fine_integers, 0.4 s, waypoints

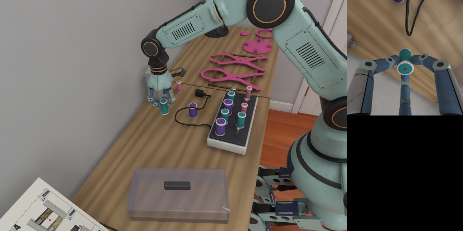R 543 37 141, 1 1 -100, -22 98 0, 24, tips 0 -20 146, 17 11 145, -17 10 145. Base. Camera 193 627 716, 34 -64 -69, -92 -39 -9
54328,3699,14139,-3411,31129,94,2428,0,-2005,14572,1749,1057,14543,-1711,1023,14542,0,0,0

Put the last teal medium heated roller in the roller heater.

40189,-4124,18120,-5676,30937,50,965,0,-610,13878,-77,22,13547,73,11,13561,-1,9,0
